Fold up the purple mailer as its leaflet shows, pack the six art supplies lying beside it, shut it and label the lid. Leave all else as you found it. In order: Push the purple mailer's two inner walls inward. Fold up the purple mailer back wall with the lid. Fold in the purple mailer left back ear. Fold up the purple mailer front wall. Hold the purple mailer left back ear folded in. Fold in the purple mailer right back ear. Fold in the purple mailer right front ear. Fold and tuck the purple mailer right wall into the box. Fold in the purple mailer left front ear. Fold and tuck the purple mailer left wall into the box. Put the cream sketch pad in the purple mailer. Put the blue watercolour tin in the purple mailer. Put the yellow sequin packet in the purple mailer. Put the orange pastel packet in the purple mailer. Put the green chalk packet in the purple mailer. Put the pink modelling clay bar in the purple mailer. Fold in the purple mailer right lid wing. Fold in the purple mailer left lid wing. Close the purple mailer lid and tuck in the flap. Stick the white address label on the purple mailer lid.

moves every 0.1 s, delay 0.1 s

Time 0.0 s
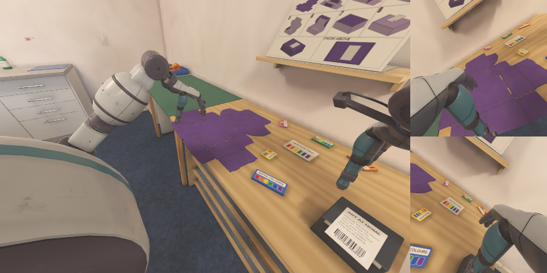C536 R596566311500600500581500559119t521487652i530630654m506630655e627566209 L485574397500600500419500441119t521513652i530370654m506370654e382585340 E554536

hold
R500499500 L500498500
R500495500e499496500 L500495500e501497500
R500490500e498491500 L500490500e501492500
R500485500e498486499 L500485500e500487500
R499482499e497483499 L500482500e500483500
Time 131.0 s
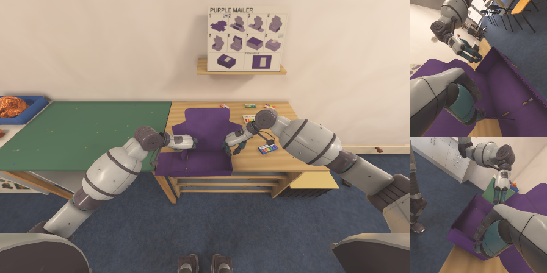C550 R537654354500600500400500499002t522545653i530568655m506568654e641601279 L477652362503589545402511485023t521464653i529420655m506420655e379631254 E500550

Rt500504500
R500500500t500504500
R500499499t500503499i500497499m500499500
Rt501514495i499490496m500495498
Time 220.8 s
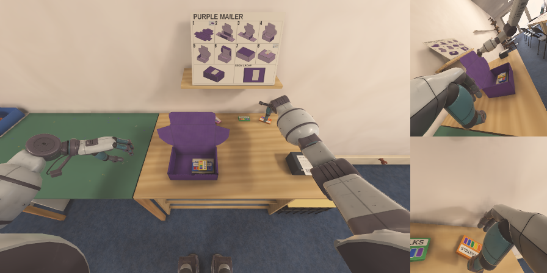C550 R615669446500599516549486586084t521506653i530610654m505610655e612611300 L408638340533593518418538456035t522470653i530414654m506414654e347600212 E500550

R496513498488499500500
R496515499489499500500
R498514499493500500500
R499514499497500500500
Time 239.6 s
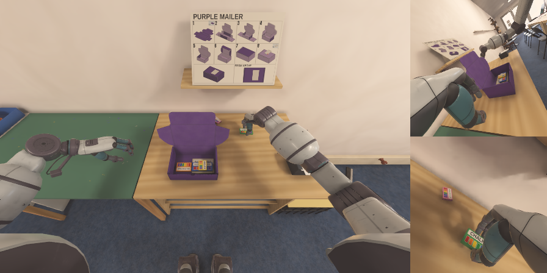C550 R569668407501600501501499600040t521526653i530586655m506585654e625618279 L408638340534592518419538456035t522470653i530414654m506414654e347600212 E500550

R476485448
R477484448
R477483448
R477481448499499500500
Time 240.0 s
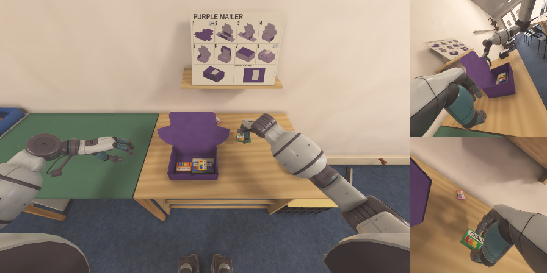C550 R560662386500600501501499600040t521526653i530586655m506585654e630620269 L408638340534593518419538456035t522470653i530414654m506414654e347600213 E500550

R477481448e510499483
R476481449
R473482450
R468483455
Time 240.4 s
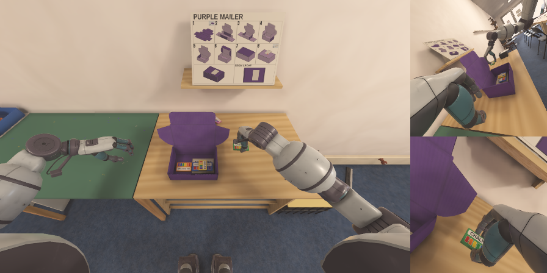C550 R551655366500600501501499600040t521526653i530586655m506585654e634620260 L408638340534593518419538456035t522470653i530414654m506414654e347600212 E500550

R460486460
R450491470
R442496480e458525521
R438500491
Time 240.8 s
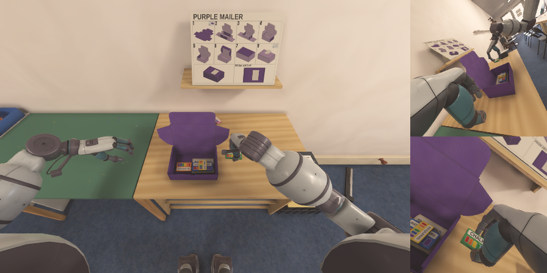C550 R536649350500600501501499600040t521526653i530586655m506585654e627626260 L408638340533593518418538456035t522470653i530414654m506414654e347600213 E500550

R438502498
R439504501
R440503501e445517525
R440502500e447513524
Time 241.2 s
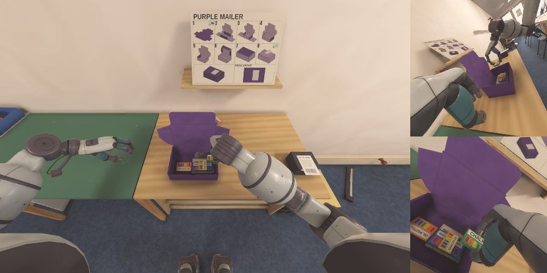C550 R511650347501600500501500600040t521526653i530586655m506585654e607636269 L408638340533593518418538456035t522470653i530414654m506414654e347600212 E500550

R441502499500499500500e448511521
R441502500e447509518
R442505500e448507515
R447516502e456506508
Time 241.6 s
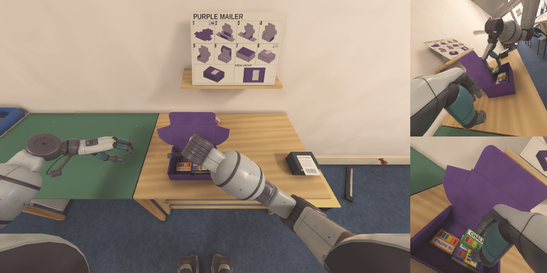C550 R488650347501600500500500600040t521526653i530586655m506585654e585641278 L408638340533593518418538456035t522470653i530414654m506414654e347600212 E500550

R458531502e469507499
R476544502e487508490
R490549502e500508485
R500543501e507506485
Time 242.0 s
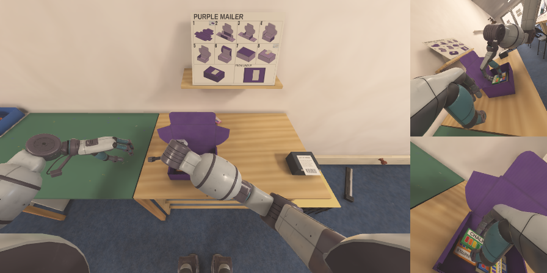C550 R470661348501600500500500600040t522526653i530586655m506585654e571643279 L408638340533593518418538456035t522470653i530414654m506414654e347600212 E500550

R503530501t500509499i500494499m500497499e508504489
R503515500t500503500i500498500m500499500
Rt500499500i500501500m500501500
hold
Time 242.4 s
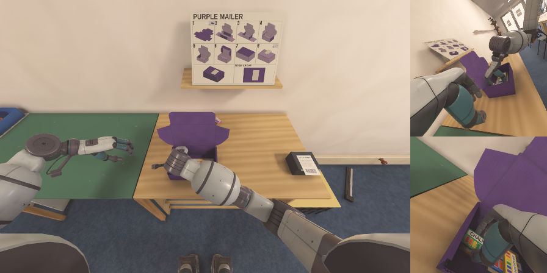C550 R470673348501600500500500600040t521525653i530587655m506586654e573645275 L408638340533593518418538456035t522470653i530414654m506414654e347600212 E500550

Rt500499500i500501500m500501500
Rt500499500i500501500m500501500
R500501500t500497500i500503500m500503500
Rt500493500i500509500m500509500
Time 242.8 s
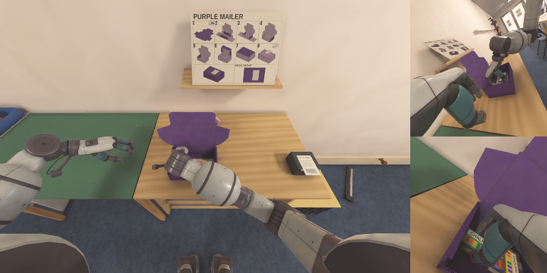C550 R470674348501600500500500600044t521523653i530588655m506587655e573645275 L408638340533593518418538456035t522470653i530414654m506414654e347600212 E500550

Rt500494500
Rt500497500i500505499
Rt500501500
hold
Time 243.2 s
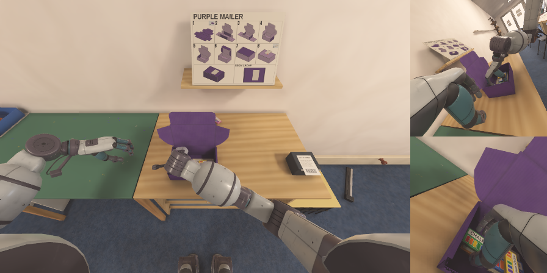C550 R470674348501600500500500600058t521518653i530597655m506596655e573645275 L408638340533593518418538456035t522470653i530414654m506414654e347600212 E500550

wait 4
R501499499
hold
hold
hold
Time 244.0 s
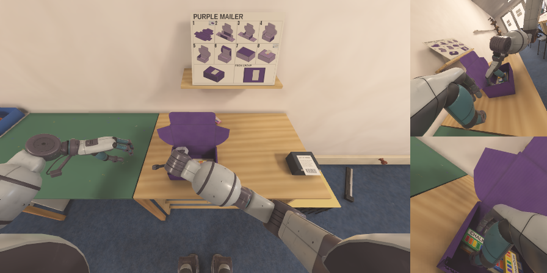C550 R470674348501600500500500600057t521519653i530596654m506596655e573645275 L408638340533593518418538456035t522470653i530414654m506414654e347600212 E500550

R500499500
R500498499500501501500
R499491499
R499483499
R500470499
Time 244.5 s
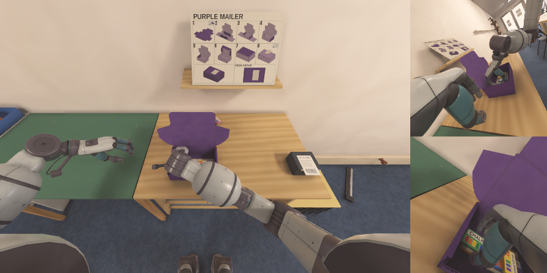C550 R470671348500600500501500600057t521519653i530596654m506596655e573645274 L408638339533593518418538456035t522470653i530414654m506414654e347600212 E500550

R501462499e495494514
R500455498e493492518
R504455498t500499500i500501500m500502500
R523466497499498499500t500495500i500505500m500505500
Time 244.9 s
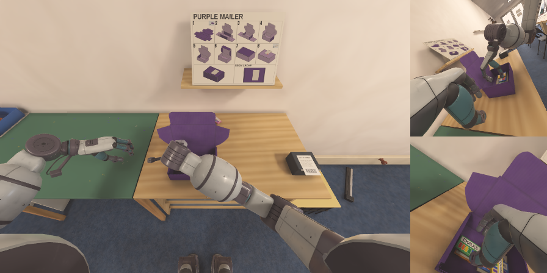C550 R470656347499600501501499600057t521519653i530596654m506596655e571643279 L408638340534593518418538456035t522470653i530414654m506414654e347600212 E500550

R544480498499497499500t500492500i500508500m500509500
R558491498499497499500t500489500i500511500m500511500e554492490
R560493499500497500500t500489500i500511500m500511500e558490488
R559492500500496500500t500488500i500511500m500511500e557487486
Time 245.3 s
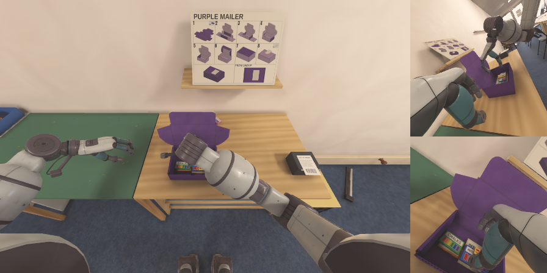C550 R487648346500600500497500600076t521510653i530606654m506606655e582641279 L408638340534592518419538456035t522470653i530414654m506414654e347600212 E500550

R557493500499496500500t500488500i500511500m500511500e555486483
R556490500499497500500t500488500i500511500m500511500e555482483
R557492499499497500500t500489500i500511500m500511500
R558493499500496500500t500491499i500509500m500510500
